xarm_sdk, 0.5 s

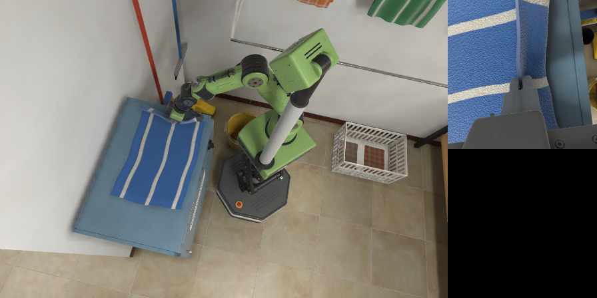R 290 417 1174, 21 32 -92, 71 -70 -8, 3. Camera -277 591 2282, 28 -25 -93, -54 -84 6
arm.set_servo_cartesian([289.6, 417.3, 1174.4, -175.3, -21.9, 43.9])
arm.set_gripper_position(27)

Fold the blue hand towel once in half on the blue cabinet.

arm.set_servo_cartesian([224.5, 483.5, 1177.4, -194.2, -21.5, 51.4])
arm.set_gripper_position(0)
